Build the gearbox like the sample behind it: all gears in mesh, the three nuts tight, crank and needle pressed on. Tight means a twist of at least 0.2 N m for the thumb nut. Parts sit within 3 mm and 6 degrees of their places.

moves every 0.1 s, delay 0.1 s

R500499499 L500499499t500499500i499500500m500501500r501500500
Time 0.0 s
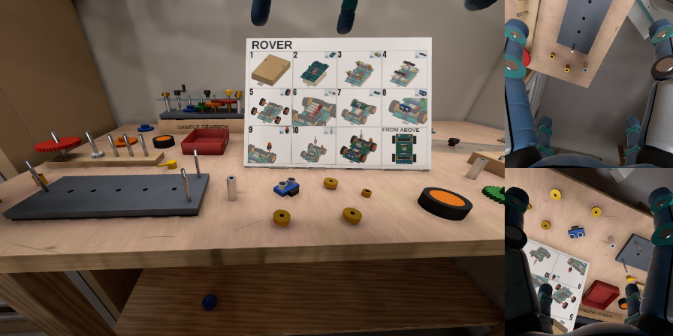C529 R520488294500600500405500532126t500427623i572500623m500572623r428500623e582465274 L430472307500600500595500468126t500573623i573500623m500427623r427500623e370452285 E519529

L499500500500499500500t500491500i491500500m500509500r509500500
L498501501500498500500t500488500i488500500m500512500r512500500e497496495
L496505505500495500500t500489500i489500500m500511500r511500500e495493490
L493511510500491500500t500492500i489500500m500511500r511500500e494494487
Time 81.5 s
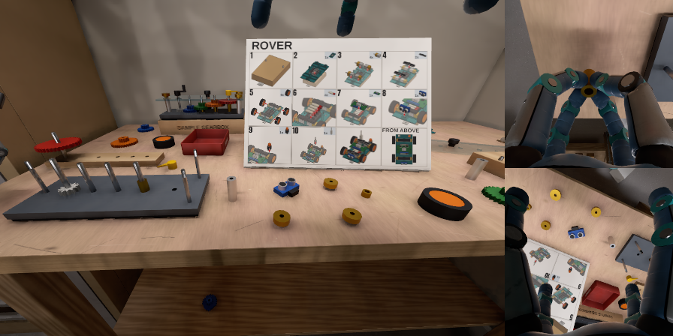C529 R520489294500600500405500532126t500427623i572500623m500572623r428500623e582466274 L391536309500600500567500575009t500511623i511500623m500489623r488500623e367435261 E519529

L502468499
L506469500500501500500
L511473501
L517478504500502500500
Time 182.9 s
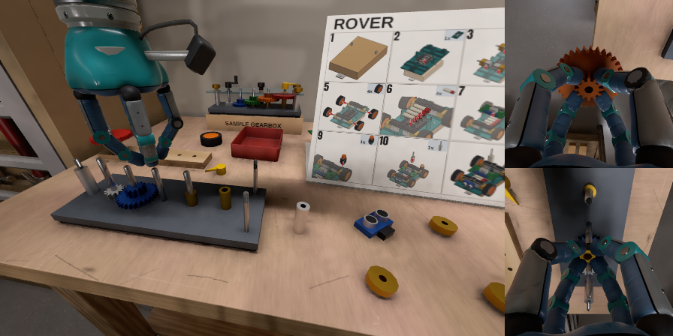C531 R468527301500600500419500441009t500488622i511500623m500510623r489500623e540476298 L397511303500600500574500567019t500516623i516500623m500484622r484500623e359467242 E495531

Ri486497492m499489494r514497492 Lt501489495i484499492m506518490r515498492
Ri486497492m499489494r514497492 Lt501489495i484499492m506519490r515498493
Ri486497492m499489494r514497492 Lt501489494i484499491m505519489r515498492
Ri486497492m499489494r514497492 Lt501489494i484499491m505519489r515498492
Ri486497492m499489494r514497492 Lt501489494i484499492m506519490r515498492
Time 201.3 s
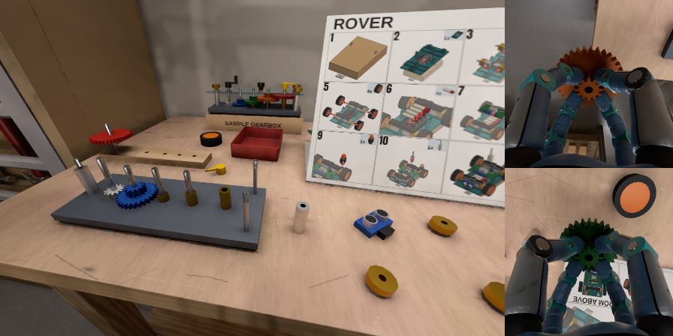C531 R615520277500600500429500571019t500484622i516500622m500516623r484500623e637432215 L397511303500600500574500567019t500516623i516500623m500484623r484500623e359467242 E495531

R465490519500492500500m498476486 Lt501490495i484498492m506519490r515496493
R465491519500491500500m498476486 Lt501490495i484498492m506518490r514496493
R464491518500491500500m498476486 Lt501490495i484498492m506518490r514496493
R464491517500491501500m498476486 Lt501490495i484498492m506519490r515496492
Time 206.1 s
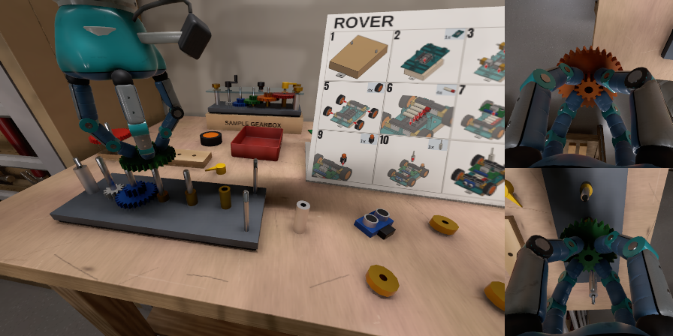C531 R468524301500600500415500447018t500484622i516500622m500516623r484500623e540475299 L397511303500600500574500567019t500516623i516500623m500484623r484500622e359467242 E495531

R500501499t499515492m496476486 Lt501490495i484498492m505519490r514495493
Rt499515492m496476486 Lt501490495i484498492m505519490r514495493
Rt499515492m496476486 Lt501490495i484498492m506518490r514495493
Rt499515492m496476486 Lt501490495i484498492m506518490r514495493
Rt499515492m496476486 Lt501490495i484498492m505518490r514495493
Rt499515492m496476486 Lt501490495i484498492m505519490r514495493
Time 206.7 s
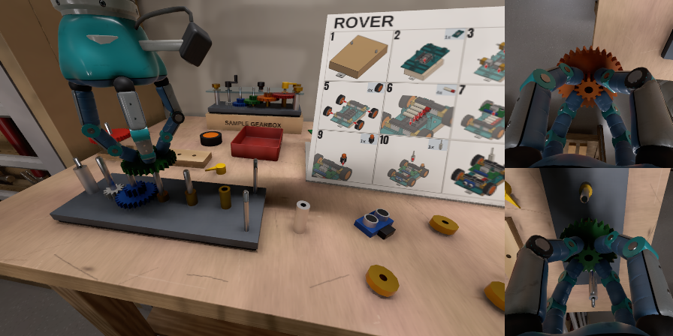C531 R468525301500600500415500447018t500484622i516500622m500516623r484500623e540476298 L397511303500600500574500567019t500516623i516500623m500484623r484500622e359467242 E495531

Rt499515492m496476486 Lt501490495i484498492m505519490r514495493
R501499500t499515492m496476486 Lt501490495i484498492m505518490r514495493
R501500500t499515492m496476486 Lt501490495i484498492m506518490r514495493
R500501499501500501500t499515492m496476486 Lt501490495i484498492m505518490r514495493
R500501499t499515492m496476486 Lt501490495i484498492m505519490r514495493
R501501500t499515492m496476486 Lt501490495i484498492m505519490r514495493
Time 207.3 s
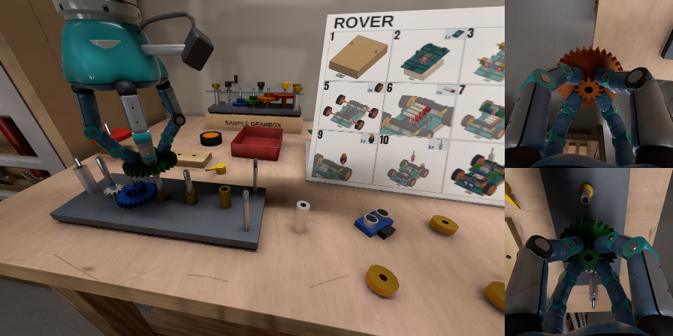C531 R468526301499600501415500447018t500484622i516500622m500516623r484500623e540476299 L397511303500600500574500567019t500516623i516500623m500484623r484500622e359467242 E495531

Rt499515492m496476486 Lt501490495i484498492m505518490r514495493
Rt499515492m496476486 Lt501490495i484498492m505518490r514495493
Rt499515492i480500488m495476486 Lt501490495i484498492m505518490r514495493
Rt499515492m495476486 Lt501490495i484498492m505519490r514495493
Rt499515492m495477486 Lt501490495i484498492m505519490r514495493
Rt499515492m495477486 Lt501490495i484498492m505518490r514495493
Rt499515492m495476486 Lt501490495i484498492m505518490r514495493
Rt499515492m495476486 Lt501490495i484498492m505518490r514495493
R500499499t499515492m495476486 Lt501490495i484498492m505519490r514495493
R500500499t499515492m495477486 Lt501490495i484498492m505519490r514495493
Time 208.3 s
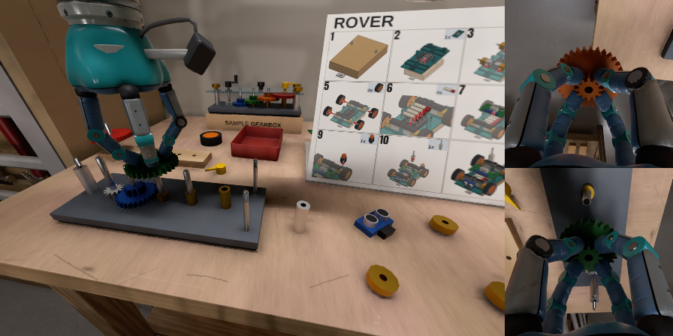C531 R468526302499600501415500447018t500484622i516500622m500516623r484500623e541476299 L397511303500600500574500567019t500516623i516500623m500484623r484500622e359467242 E495531

R500500499t499515492m495477486 Lt501490495i484498492m505518490r514495493
R500500499t499515492i480500489m495477486 Lt501490495i484498492m505518490r514495493
Rt499515492m495476486 Lt501490495i484498492m505518490r514495493
R500500499t499515492m495476486 Lt501490495i484498492m505519490r514495493
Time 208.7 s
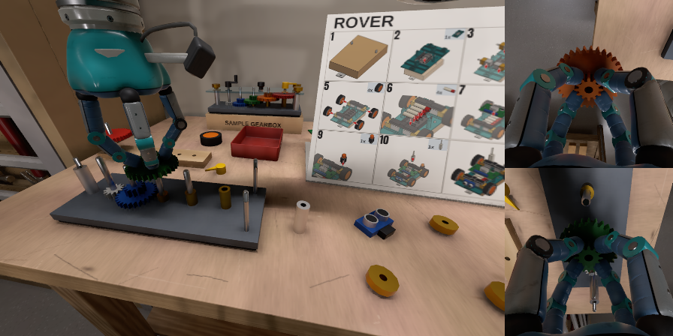C531 R468527301499600501415500447018t500484622i516500622m500516623r484500623e541477299 L397511303500600500574500567019t500516623i516500623m500484623r484500622e359467242 E495531

Rt499515492m495477486 Lt501490495i484498492m505519490r514495493
R500500499t499515492m495477486 Lt501490495i484498492m505518490r514495493
R500500499t499515492m495477486 Lt501490495i484498492m505518490r514495493
Rt499515492m495477486 Lt501490495i484498492m505518490r514495493
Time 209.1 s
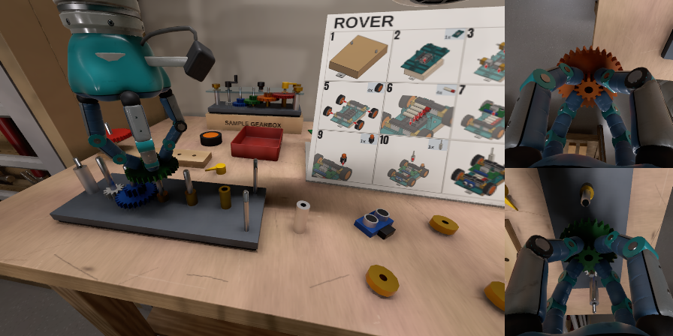C531 R468528301499600501415500447018t500484622i516500622m500516623r484500623e541477299 L397511303500600500574500567019t500516623i516500623m500484623r484500622e359467242 E495531

Rt499515492m495477486 Lt501490495i484498492m505519490r514495493
R501498499t499515492m495477486 Lt501490495i484498492m505519490r514495493
Rt499515492m495477486r526500484 Lt501490495i484498492m505518490r514495493
Rt499515492m495477486 Lt501490495i484498492m505518490r514495493
Rt499515492m495477486 Lt501490495i484498492m505518490r514494493
